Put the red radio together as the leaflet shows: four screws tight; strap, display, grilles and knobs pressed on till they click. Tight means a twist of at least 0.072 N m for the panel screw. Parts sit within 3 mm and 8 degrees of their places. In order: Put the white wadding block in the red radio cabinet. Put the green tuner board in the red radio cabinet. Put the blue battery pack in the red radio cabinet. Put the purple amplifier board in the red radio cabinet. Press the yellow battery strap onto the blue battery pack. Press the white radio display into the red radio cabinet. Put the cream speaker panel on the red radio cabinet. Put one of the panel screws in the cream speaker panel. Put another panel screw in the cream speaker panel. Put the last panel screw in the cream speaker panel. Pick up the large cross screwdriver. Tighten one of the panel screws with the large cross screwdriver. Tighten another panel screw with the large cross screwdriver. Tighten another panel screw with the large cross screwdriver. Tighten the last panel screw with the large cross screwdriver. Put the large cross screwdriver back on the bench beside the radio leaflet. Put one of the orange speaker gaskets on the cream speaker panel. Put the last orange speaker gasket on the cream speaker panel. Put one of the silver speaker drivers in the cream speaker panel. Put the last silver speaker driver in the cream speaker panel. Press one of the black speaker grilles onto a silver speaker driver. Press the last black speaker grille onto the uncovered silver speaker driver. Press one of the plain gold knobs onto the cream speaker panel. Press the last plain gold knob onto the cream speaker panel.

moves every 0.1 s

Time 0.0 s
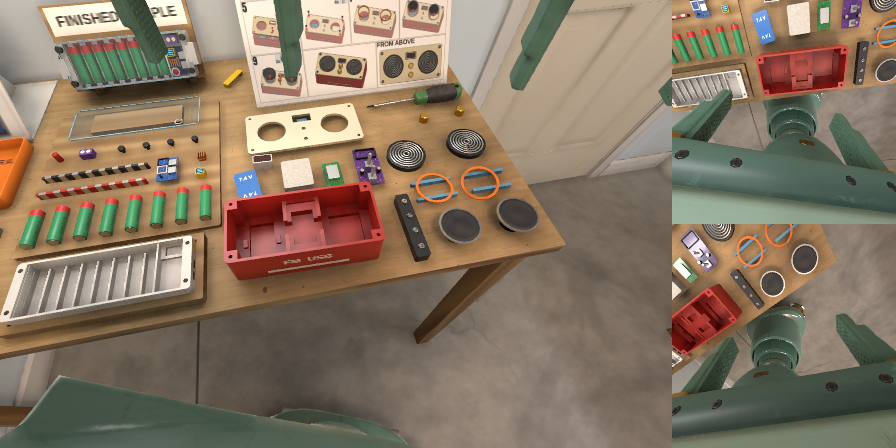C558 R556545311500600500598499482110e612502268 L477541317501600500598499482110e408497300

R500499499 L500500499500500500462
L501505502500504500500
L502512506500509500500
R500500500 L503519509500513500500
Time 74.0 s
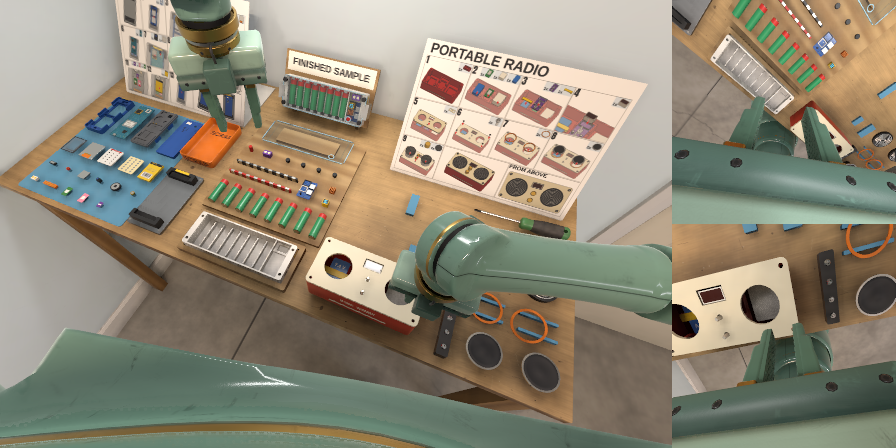C558 R538632292504599509592500461020e607578273 L463588352501600500599499517043e404523313

R536506469493499501500
R532513473494499501500
R520525483496500501500
R508534493
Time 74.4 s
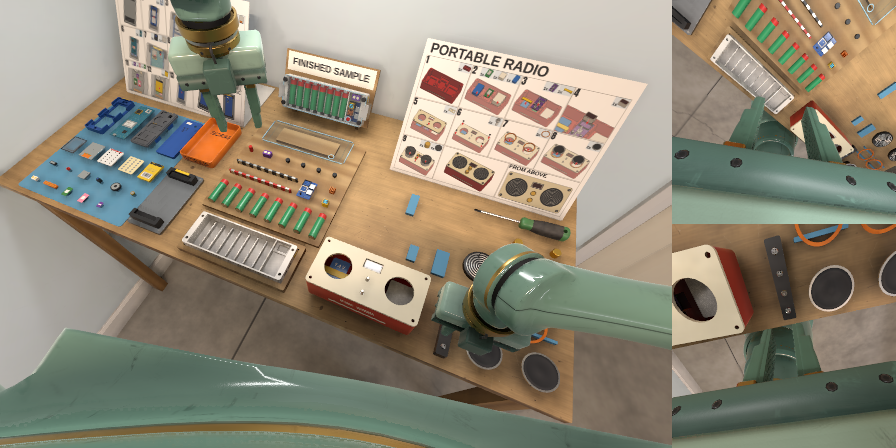C558 R551638281502600501592499462020e618577259 L463588352500600500599500517043e404523313

R503533498
R501526500
R500514500
R500504499
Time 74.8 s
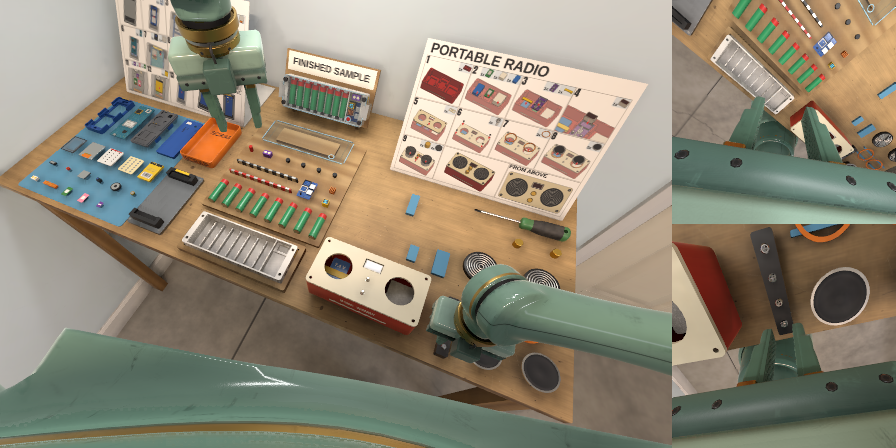C558 R552649280502600500592498462020e617582255 L463588352500600500599500517043e404523313

hold
hold
R499507499
R499515499
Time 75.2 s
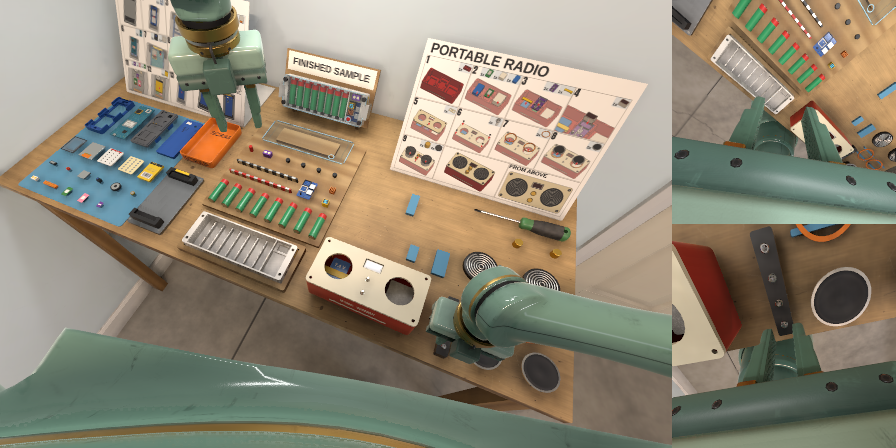C558 R552651280502600500592498462020e617582255 L463588352500600500599500517043e404523313

R500517499
R500515499500500501500
R500509499
R500502500
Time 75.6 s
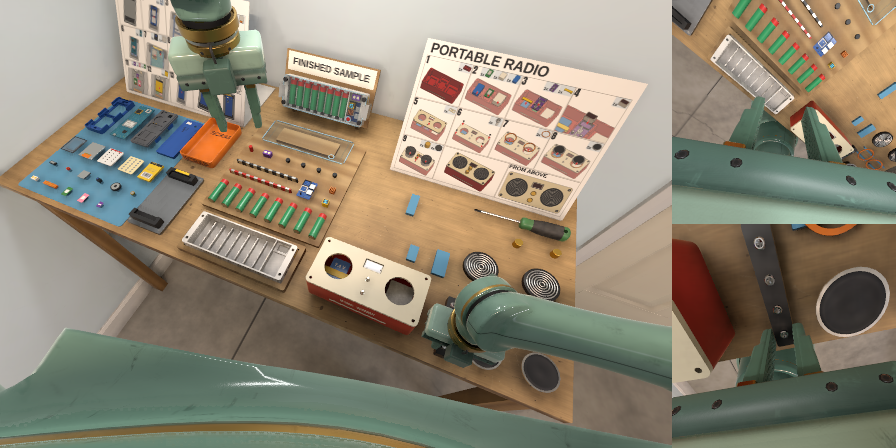C558 R551657280501600500593499462021e616585253 L463588352500600500599500517043e404523313

R500500500
hold
hold
R500501500
R501501501500500499500
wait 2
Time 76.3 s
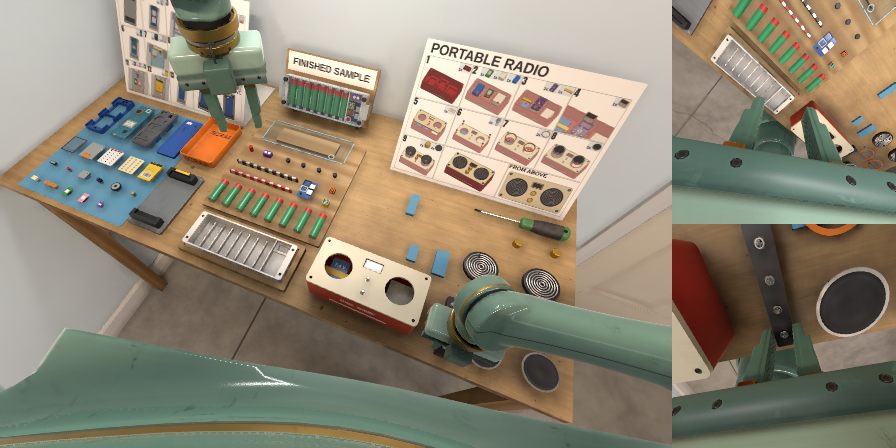C558 R552657280502600500593498462020e616585254 L463588352500600500599500517043e404523313

R501501501500500500480
hold
hold
hold
R500500500
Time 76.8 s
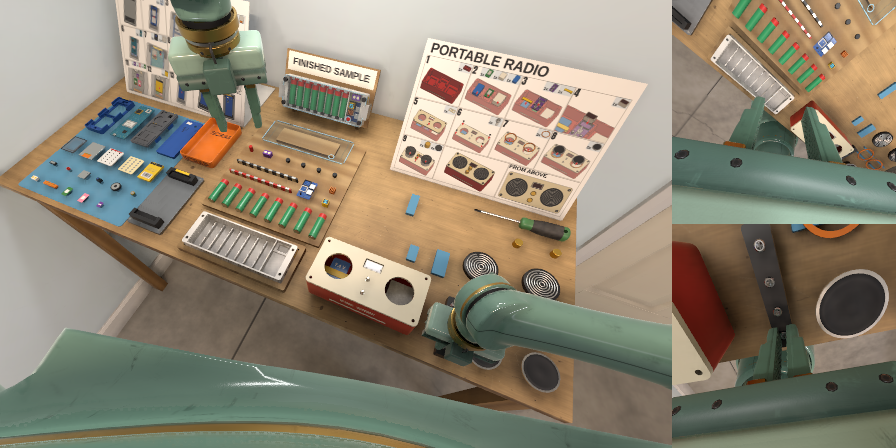C558 R552657280502600500593498462008e616585254 L463588352500600500599500517043e404523313

R500492499
R500481499
R500470500
R499465500
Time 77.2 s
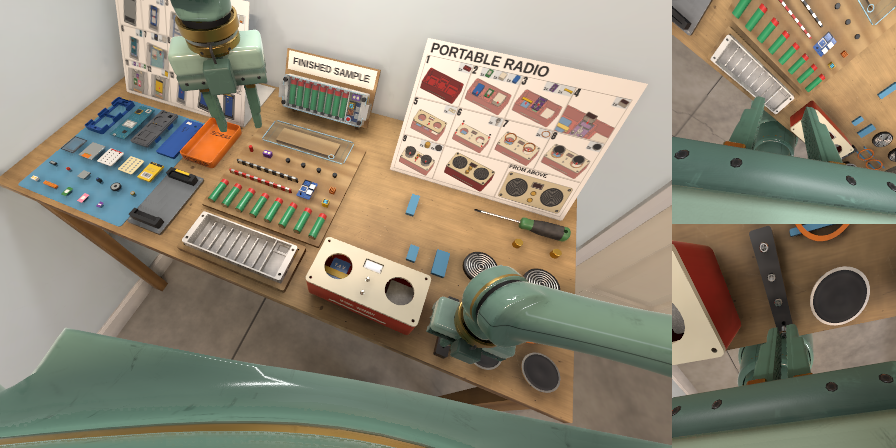C558 R552647280502600500592499462008e617582255 L463588352500600500599500517043e404523313

R493466503
R485470508
R474482514500501500500
R467494518
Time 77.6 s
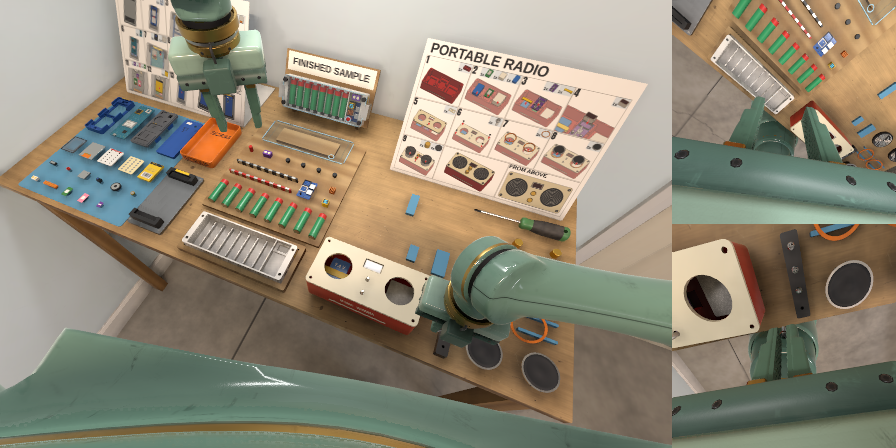C558 R543637285502600500592499461008e614579264 L463588352500600500599500517043e404523313

R471501516500501500500
R481504511500501500500
R491503505
hold
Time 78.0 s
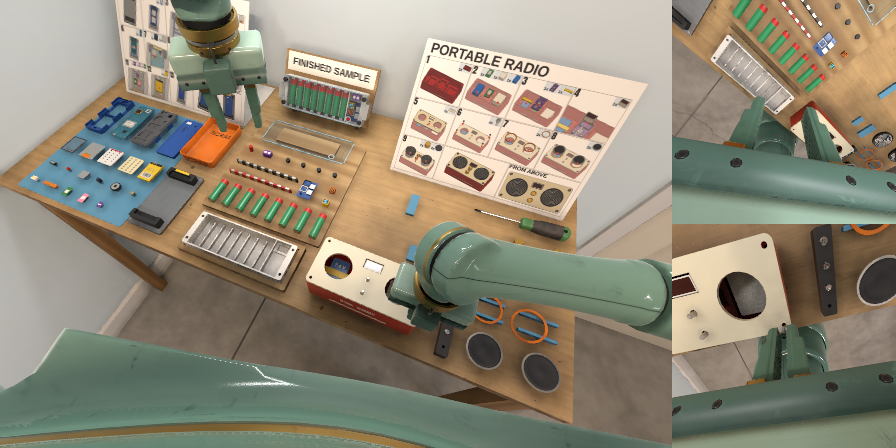C558 R536639289502600500592498460008e605581271 L463588352500600500599500517043e404523313

hold
hold
R500500499499501499500
R500501498499501498500
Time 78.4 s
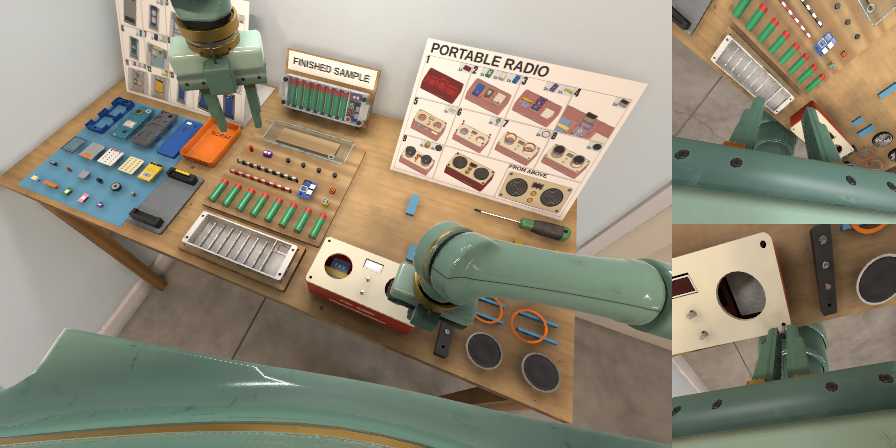C558 R536639289503600499591497459008e605581272 L463588352500600500599500517043e404523313

R499505498
R500510499e497508495
R500511499e498509493
R500510500
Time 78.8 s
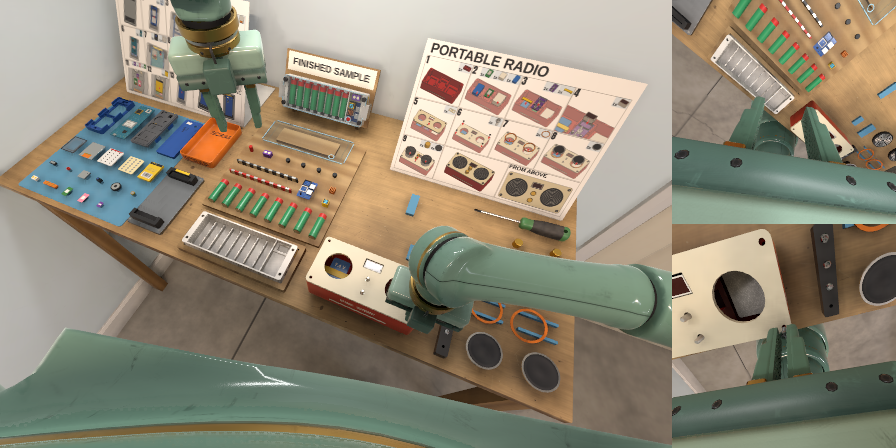C558 R536642289504600499591496459008e604583271 L463588352500600500599500517043e404523313

R501511499
hold
hold
R500499499
R501493499
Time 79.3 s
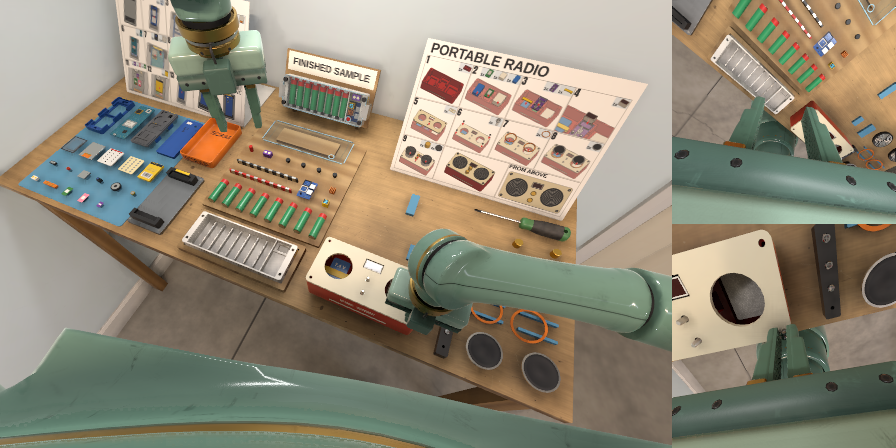C558 R536643289504600499591496459008e604584270 L463588352500600500599500517043e404523313

R500489499
R500488499
R500492499
hold
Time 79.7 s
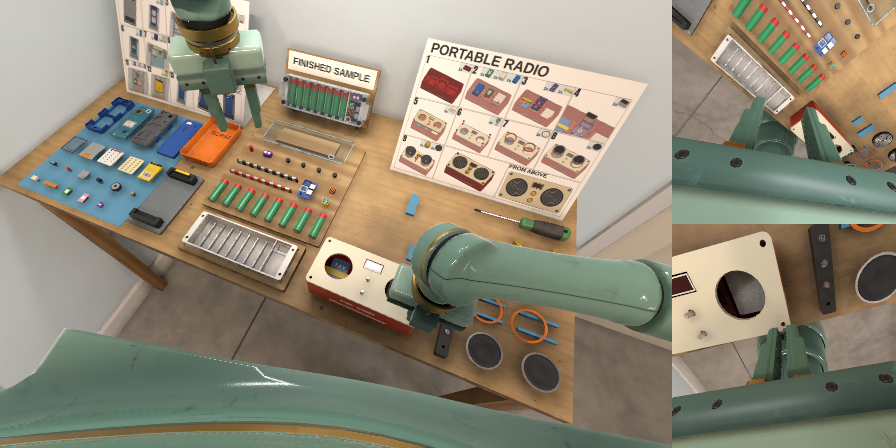C558 R536639288504600499591496459008e604582272 L463588352500600500599500517043e404523313

hold
hold
R500500500501500503500
R499500500502500506500
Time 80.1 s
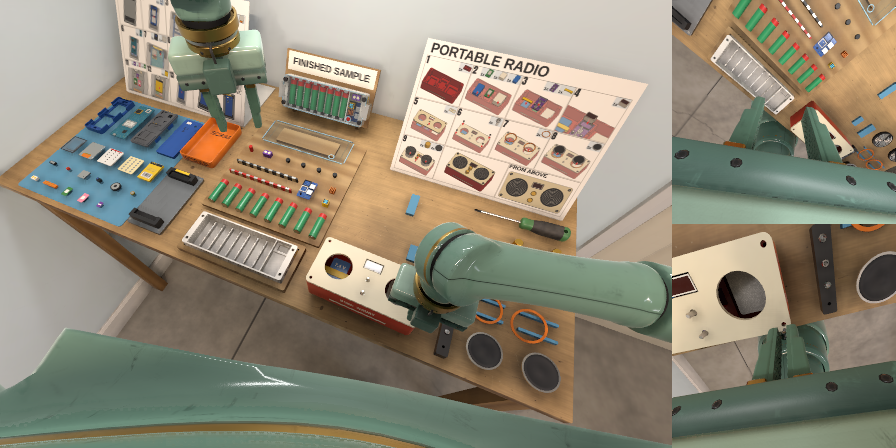C558 R536639289501600500591499459008e605582271 L463588352500600500599499517043e404523313

R500500500503500506500
R501501499503500505500
R500505500502500504500
R499510499
